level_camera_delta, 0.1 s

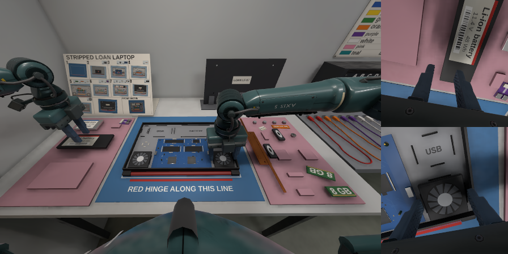R 114 371 269, 9 100 1, 100 -9 0, 71. L -381 311 315, 0 100 0, 0 0 100, 33. Base. Head -2 41. Camera 402, 0 66 75, 100 0 0

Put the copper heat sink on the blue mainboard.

R502472501500496500497 B500500500
